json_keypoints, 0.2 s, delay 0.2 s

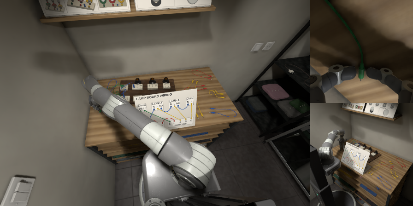R 607 502 6, -17 9 -98, -48 -87 1, 18, tips 0 -22 158, 30 123 159, 0 20 160, -30 122 159. Base. Head -9 55. Camera 11 145 876, 57 -9 -82, -16 -99 0
{"arm": {"points": [626.8, 491.8, 123.7, 616.0, 518.9, 5.8, 597.4, 485.5, 6.0], "thumb": [0.0, -21.8, 157.5], "index": [30.3, 123.0, 158.5], "middle": [0.0, 19.7, 160.3], "ring": [-30.3, 122.2, 159.3]}, "base": [0.0, 0.0, 0.000], "head": [-0.163, 0.961]}

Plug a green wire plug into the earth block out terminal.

{"arm": {"points": [627.2, 491.4, 122.5, 614.1, 514.8, 4.7, 600.4, 490.0, 4.7], "thumb": [0.0, -17.3, 158.5], "index": [30.3, 124.1, 157.3], "middle": [0.0, 15.3, 160.3], "ring": [-30.3, 125.1, 156.4]}}
